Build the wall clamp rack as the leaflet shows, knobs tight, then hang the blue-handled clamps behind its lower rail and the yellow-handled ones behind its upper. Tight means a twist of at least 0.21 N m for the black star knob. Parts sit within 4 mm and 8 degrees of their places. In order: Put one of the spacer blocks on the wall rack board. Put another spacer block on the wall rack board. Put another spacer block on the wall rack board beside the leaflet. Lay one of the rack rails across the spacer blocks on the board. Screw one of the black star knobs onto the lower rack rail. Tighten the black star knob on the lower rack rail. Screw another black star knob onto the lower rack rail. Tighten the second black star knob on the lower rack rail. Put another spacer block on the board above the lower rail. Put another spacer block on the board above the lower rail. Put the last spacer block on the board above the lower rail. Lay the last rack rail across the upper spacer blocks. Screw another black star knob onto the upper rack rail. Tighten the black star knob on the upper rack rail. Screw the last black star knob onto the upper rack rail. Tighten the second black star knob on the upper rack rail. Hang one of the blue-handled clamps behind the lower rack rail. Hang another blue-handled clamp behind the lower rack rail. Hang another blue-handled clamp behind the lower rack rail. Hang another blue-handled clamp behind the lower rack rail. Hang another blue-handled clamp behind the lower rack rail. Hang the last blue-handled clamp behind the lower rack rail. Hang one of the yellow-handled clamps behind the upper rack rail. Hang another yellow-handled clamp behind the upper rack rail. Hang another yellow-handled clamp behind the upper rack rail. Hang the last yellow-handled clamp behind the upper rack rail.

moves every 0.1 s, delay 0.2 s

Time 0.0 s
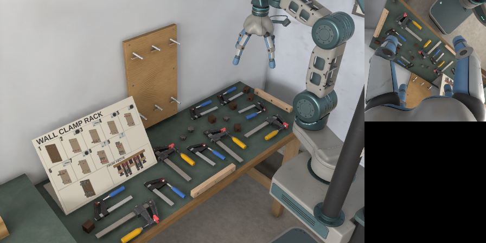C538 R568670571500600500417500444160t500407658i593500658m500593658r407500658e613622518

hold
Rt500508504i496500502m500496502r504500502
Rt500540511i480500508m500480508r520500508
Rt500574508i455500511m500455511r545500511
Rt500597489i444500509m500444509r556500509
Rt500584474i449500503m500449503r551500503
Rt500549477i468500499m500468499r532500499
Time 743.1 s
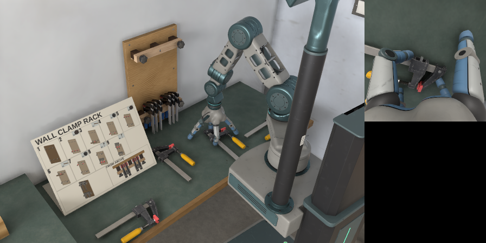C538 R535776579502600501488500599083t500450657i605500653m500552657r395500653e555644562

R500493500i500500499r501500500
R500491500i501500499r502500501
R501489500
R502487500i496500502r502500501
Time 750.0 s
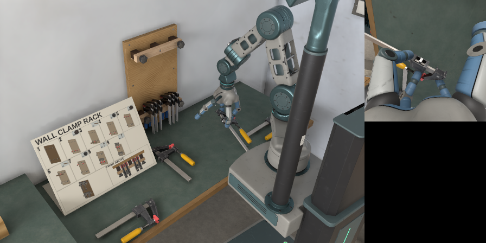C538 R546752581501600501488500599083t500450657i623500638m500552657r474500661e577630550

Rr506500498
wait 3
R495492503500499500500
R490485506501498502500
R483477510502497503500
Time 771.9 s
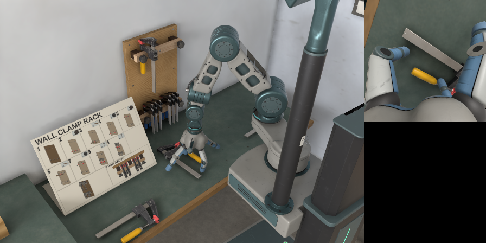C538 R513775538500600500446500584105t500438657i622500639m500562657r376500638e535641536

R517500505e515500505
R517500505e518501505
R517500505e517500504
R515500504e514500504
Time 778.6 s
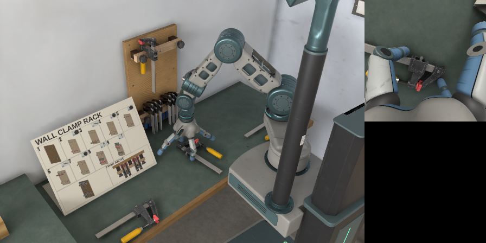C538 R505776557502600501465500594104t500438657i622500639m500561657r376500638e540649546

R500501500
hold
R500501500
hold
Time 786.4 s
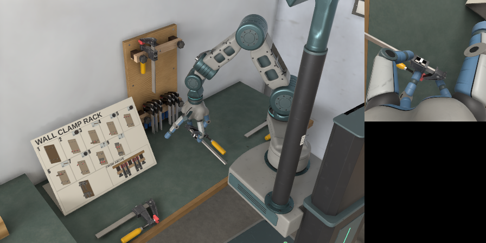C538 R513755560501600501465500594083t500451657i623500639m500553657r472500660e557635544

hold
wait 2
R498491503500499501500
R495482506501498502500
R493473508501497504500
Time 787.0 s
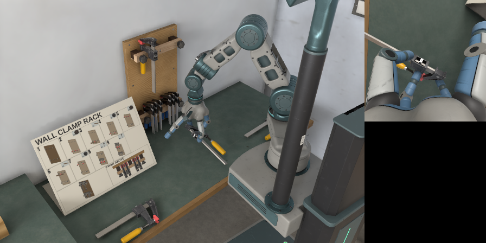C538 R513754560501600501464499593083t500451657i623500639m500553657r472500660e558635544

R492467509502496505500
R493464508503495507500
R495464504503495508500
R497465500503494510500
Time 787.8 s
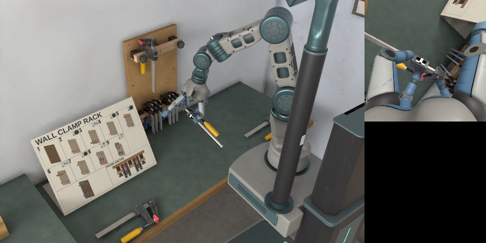C538 R508729564479597507453483587083t500451657i623500639m500553657r472500660e581626537

R499471498503493510500
R498472498504493511500
R498472498504493511500
R499472499503493510500
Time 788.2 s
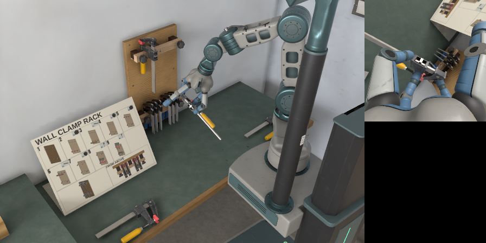C538 R507717563463592509448471580083t500451657i623500639m500553657r472500660e593624533

R499471499503493510500
R498472499504494510500
R498472498504493511500
R498471499503493511500
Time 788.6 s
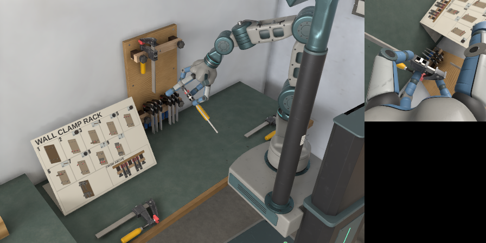C538 R506705563448585510446458573083t500451657i623500639m500553657r472500660e603624530

R498470499503493511500
R498470499504493510500
R497470499504493510500
R497469501504493511500
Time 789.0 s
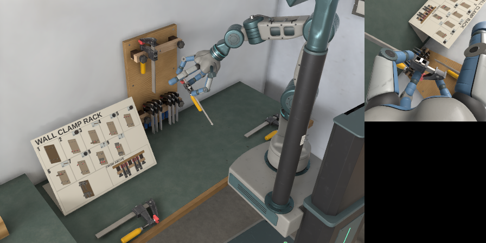C538 R504692562434574508446445564083t500451657i623500639m500552657r472500660e610624526

R497468500504493511500
R497469500504493511500
R496470500503493511500
R496470501503493511500
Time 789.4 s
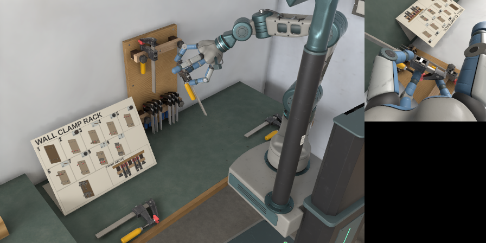C538 R502679562422563505450434555083t500450657i623500639m500552657r472500660e613624524

R496469501504493511500
R496468502504494511500
R495468502504493511500
R495467502504493511500
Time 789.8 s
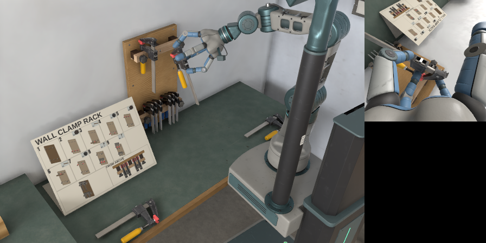C538 R500666562413550499456423546083t500450657i623500639m500552657r472500660e613624524

R495466503504493511500
R494464502503494510500
R492463503503494510500
R491463504503495509500
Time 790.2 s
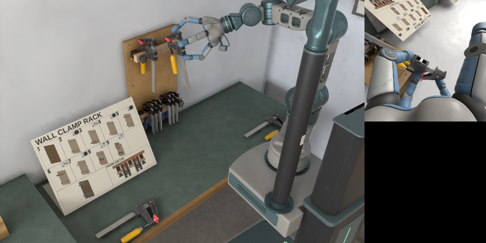C538 R498649563407534492465414537083t500450657i623500639m500552657r472500660e610624527

R491465507503496507500e491502516
R485475513502497506500
R479487521501497505500
R474496528
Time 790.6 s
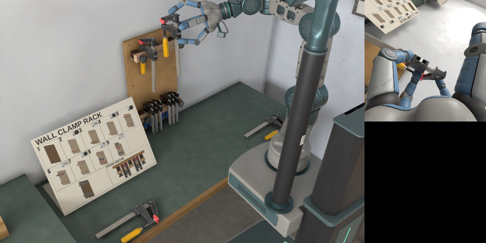C538 R494636565404526487471410532083t500450657i623500639m500552657r472500660e605624534

R475500529
R481500523
R486499517
R493499509
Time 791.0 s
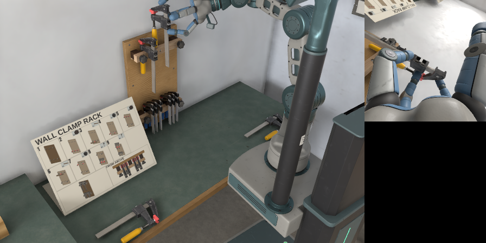C538 R484635576404524485472409531083t500450657i623500639m500552657r472500660e594627546

hold
hold
R501499499501501501500
R500499500
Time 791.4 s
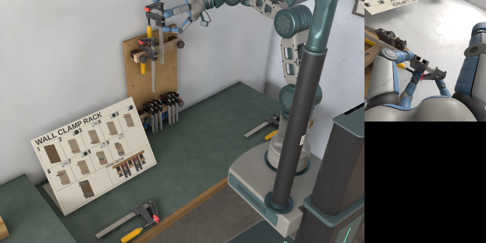C538 R481635580404523485473409531083t500450657i623500639m500552657r472500660e592628548

hold
hold
R499500500
R497500501500499501500
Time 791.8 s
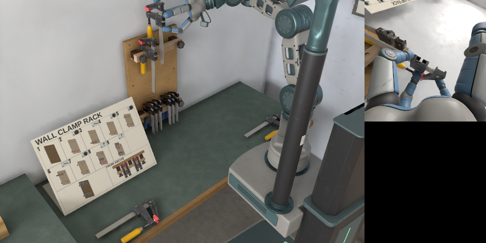C538 R481635580404523486473409531083t500450657i623500639m500552657r472500660e592628548

R496501502
R496502503
R497503503
R498504502500500500500
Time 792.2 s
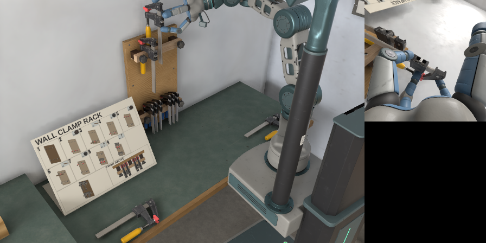C538 R479636581404523485474408531083t500450657i623500639m500552657r472500660e591628549

R499505501
R500505500
R501505499
R501505499
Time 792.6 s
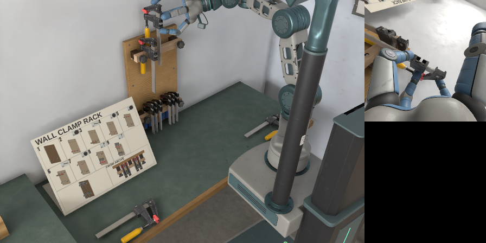C538 R479638581404523485473409531083t500450657i623500639m500552657r472500660e590629550

R500505500
R500504500
R500504500
R501505500
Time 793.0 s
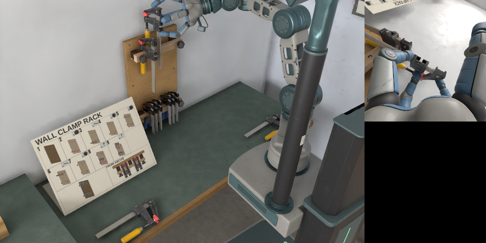C538 R479640581404523485473409531083t500450657i623500639m500552657r472500660e591629550

R501505500
R501505500
R500505499
R500505499
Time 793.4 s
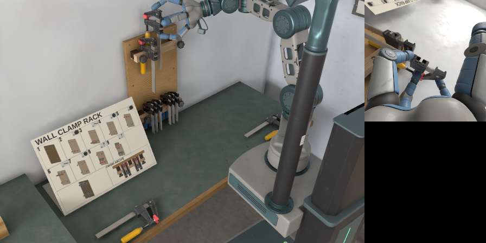C538 R479643581404523485473409531083t500450657i623500639m500552657r472500660e591629550

R500504500
R501504500
R501505500
R500505499
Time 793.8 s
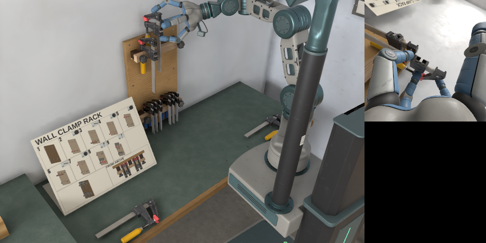C538 R479646581404523485474409531083t500450657i623500639m500552657r472500660e591629550

R500505500
R501504500
R501505500
R500505500
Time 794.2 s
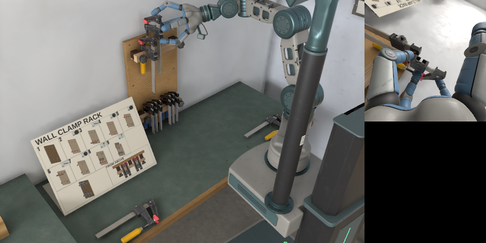C538 R479648581404523485473409531083t500450657i623500639m500552657r472500660e591629550

R500505500
R500504500
R501504499
R501505499
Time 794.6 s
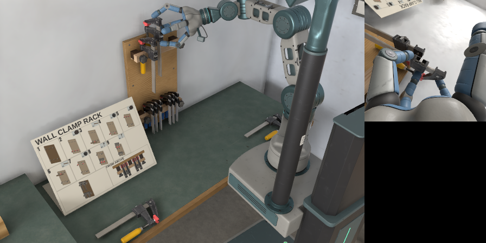C538 R479650581404523485474409531083t500450657i623500639m500552657r472500660e591629550

R500505500
R500505500
R500505500
R501504500
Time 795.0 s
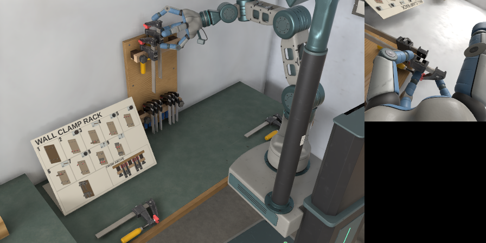C538 R479653581404523485473409531083t500450657i623500639m500552657r472500660e591629550

R501505500
R501505500
R500505500
R500505500
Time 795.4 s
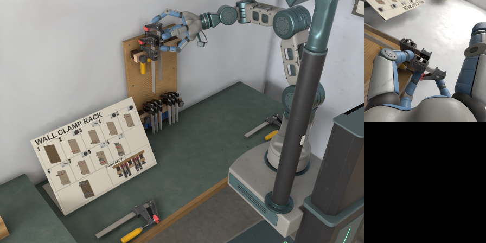C538 R479655581404523485473409531083t500450657i623500639m500552657r472500660e591630551

R500505500
R501504500
R501504499
R501505499
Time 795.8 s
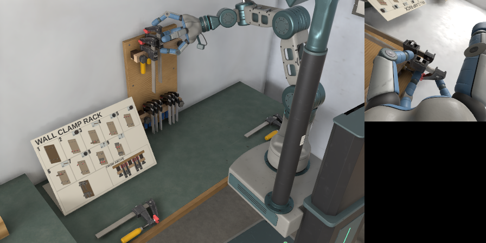C538 R479658581404523485473409531083t500450657i623500639m500552657r472500660e591630551

R500505499
R500505500
R500504500
R501504500
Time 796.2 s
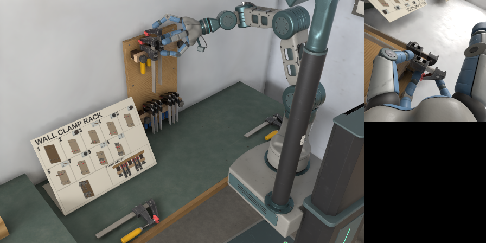C538 R479661581404523485473409531083t500450657i623500639m500552657r472500660e591630551

R501504499
R500505500
R499505500
R499505501
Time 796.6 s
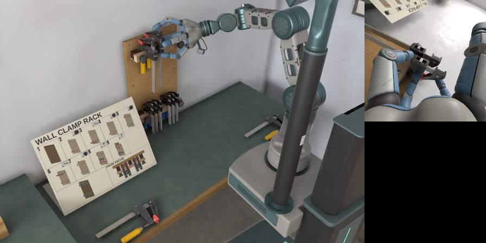C538 R479663581404523485474409531083t500450657i623500639m500552657r472500660e590631552

R500504501
R500504501
R500503500
hold
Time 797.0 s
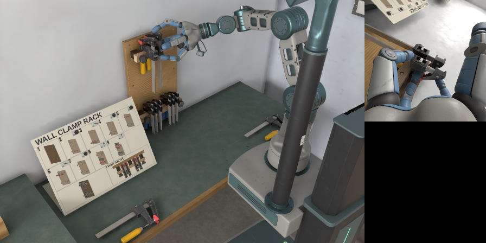C538 R478665582404523485473409531083t500450657i623500639m500552657r472500660e590631553

R500500500
R501500500
R501501500
hold
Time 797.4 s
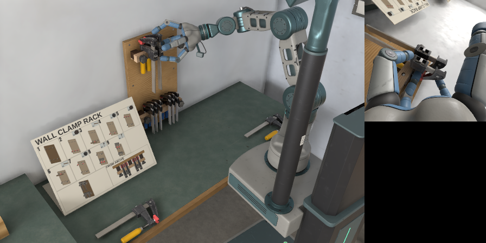C538 R478666582404523485473409531083t500450657i623500639m500552657r472500660e590631553

R500500500
R500501500
R500501500
hold
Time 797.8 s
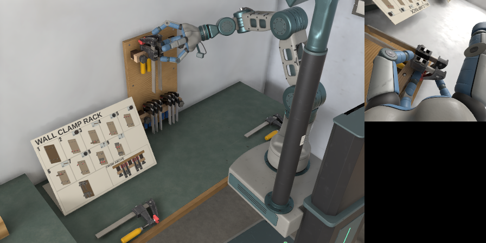C538 R478667582404523485473409531083t500450657i623500639m500552657r472500660e590631553

R500501500
hold
R501501500
R500502500
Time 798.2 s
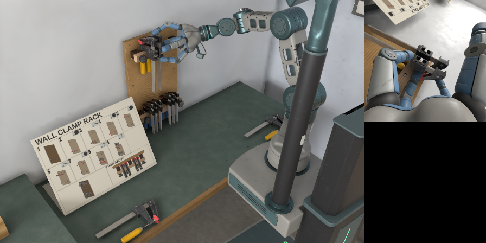C538 R478667582404523485474408531083t500450657i623500639m500552657r472500660e589632553

R500499500
hold
hold
hold
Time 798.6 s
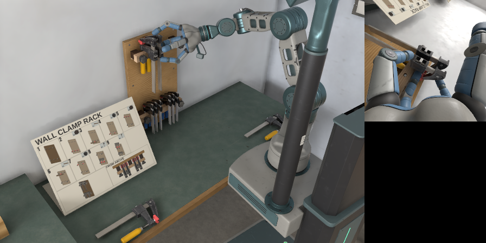C538 R478667582404523485474409531083t500450657i623500639m500552657r472500660e589632553

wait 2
Rt500493500m500498500r497500500
Rt500479499m500513500r495500500
Rt500477500r493500500
Rt500479498m500513500
R500501500t500499500m500505500r499500499
Rt500509501m500499500r501500498
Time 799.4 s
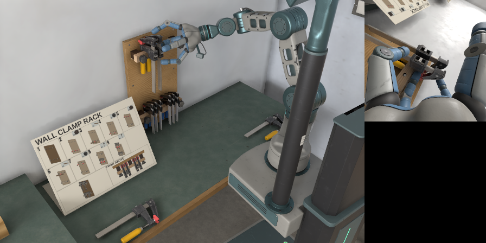C538 R478667582404523485474408531113t500430657i623500639m500562658r467500660e589632553

Rt500512501r501500498
Rr501500498
Rr500500499
hold
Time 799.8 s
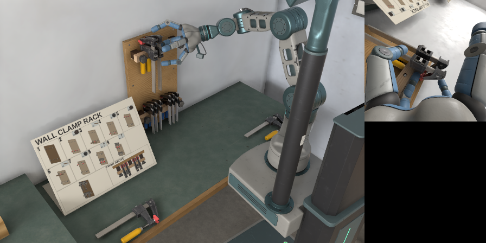C538 R478667582404523485474408531108t500436657i623500639m500563658r467500659e589632553

hold
R504499501
R510497503
R516494505
R519492507
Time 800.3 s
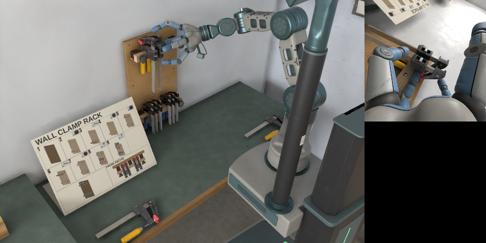C538 R480666582404523485474409531106t500438657i623500639m500563658r467500658e591631553

R520491506
R521490505
R521490505
R520491504
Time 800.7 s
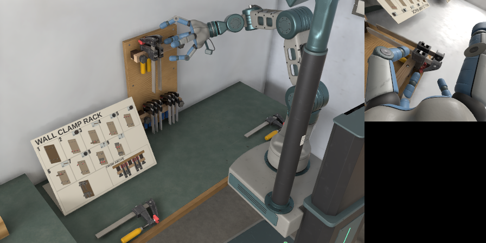C538 R489663585404523485474409531106t500438657i623500639m500563658r467500658e596630552

R516492503
R511494501
R505497501
hold
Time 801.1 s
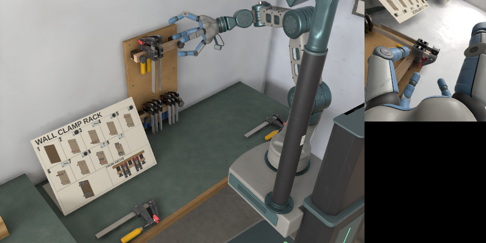C538 R496659586404523485474408531106t500438657i623500639m500563658r467500658e600630551

R500500500
hold
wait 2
R506501491498502499500t500501500i501500499m500499500r428500494
R513501481497504498500r415500486
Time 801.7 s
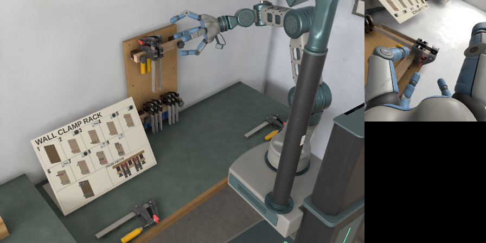C538 R496659586404523485474408531106t500438657i623500639m500563658r467500658e600630551

R522500469495507498500
R526501463493509497500
R523502465492510493500r486500490
R516503472492511489500r492500494
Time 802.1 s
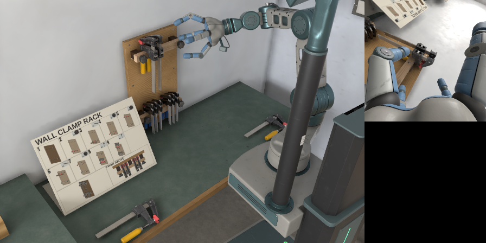C538 R503660577403524491475411538105t500438657i624500638m500562658r389500649e609625535

R510504478492511487500r494500495
R507505480492511486500r495500495
R505507481492512486500
R502509481492512486500
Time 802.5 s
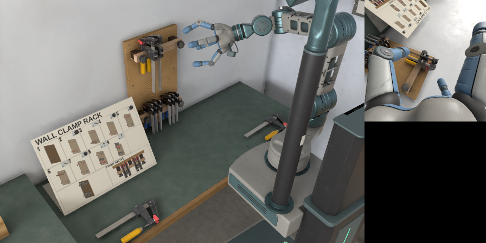C538 R510662564408540504469422555105t500438657i624500638m500562658r378500640e620624518

R500510481493511486500
R498511482493511486500
R495513483492512486500e504502524
R493514482492512486500e493498530
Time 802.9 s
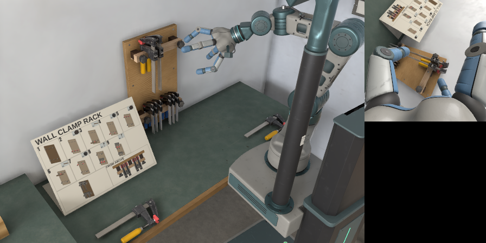C538 R510666557418556512465435567105t500438657i624500638m500562658r376500638e627628517

R491516482493512486500
R490517482493512486500
R488518482493511487500
R488519482492511487500
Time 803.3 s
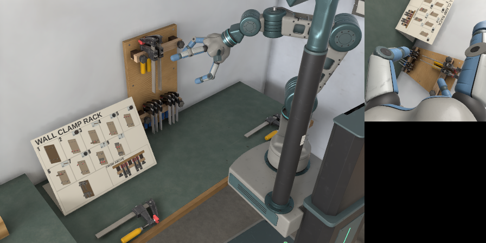C538 R508673550434573518467451581105t500438657i624500638m500562658r376500638e621626529

R488520482492512486500
R487521481493512486500
R486522480493511486500
R486523480493511487500
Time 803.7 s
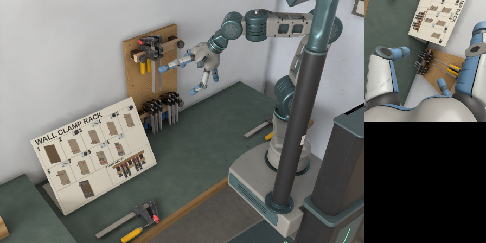C538 R503682542453586518474467591105t500438657i624500638m500562658r376500638e603624532

R485523481492511487500
R484523481492511487500
R485524480492511487500
R486524479492511487500
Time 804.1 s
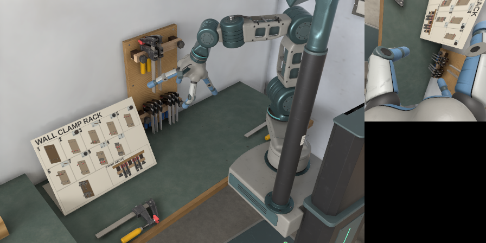C538 R498692534474596513485482597105t500438657i624500638m500562658r376500638e583624530

R487524478492512487500
R487525477492512488500
R486528474494513491500
R486530471496514495500
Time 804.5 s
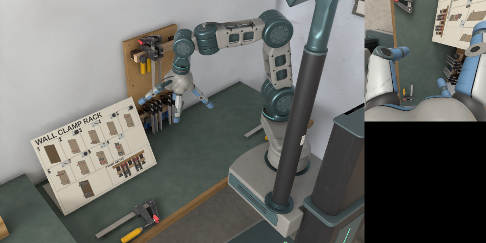C538 R492702524495600505501495600105t500438657i624500638m500562658r376500638e565627528

R484531467498514498500
R482531465499513500500
R481531465499513501500
R480531466499512501500
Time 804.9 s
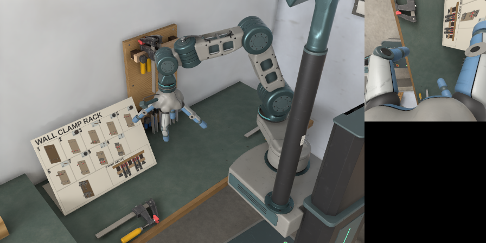C538 R486715511503600500521499598105t500438657i624500638m500562658r376500638e551632524

R480532467500512501500e472517483
R479533467500512501500e473520482
R480533467500512501500
R481533468500513501500
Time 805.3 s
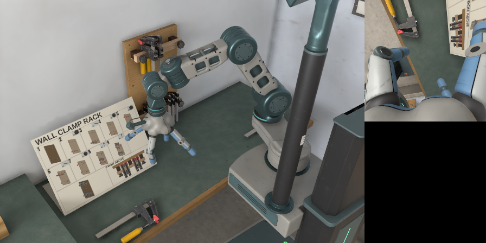C538 R476731495503600500541499591105t500438657i624500638m500562658r376500638e538639516

R481535469499515501500
R482535472499516502500
R487531480500518502500
R493526489500519501500
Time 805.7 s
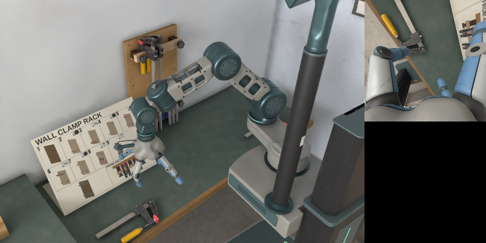C538 R469744483503600499557499582105t500438657i624500638m500562658r376500638e525648508

R496521495500519501500
R497518497500518501500
R498512497500513501500
R499506499499507501500e495497498
